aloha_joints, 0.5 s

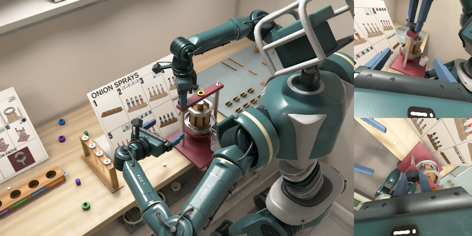R joints 116 -17 -93 68 -65 90 26, 365 178 248, 3 0 -100, 85 -52 2, 28. L joints 131 113 -135 119 -30 65 -82, 327 282 203, 25 -95 -21, -97 -25 0, 109. Torso joints 397. Base. Camera -398 806 1057, 58 -46 -67, -64 -77 -3
[2.290, 1.971, -2.351, 2.071, -0.523, 1.136, -1.430, 0.99, 2.018, -0.300, -1.615, 1.181, -1.135, 1.571, 0.453, 0.26, 0.397, 0.000, 0.000, 0.000]

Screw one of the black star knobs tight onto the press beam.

[2.291, 1.970, -2.352, 2.070, -0.522, 1.137, -1.431, 0.99, 2.051, -0.302, -1.653, 1.183, -1.094, 1.537, 0.858, 0.24, 0.397, 0.000, 0.000, 0.000]
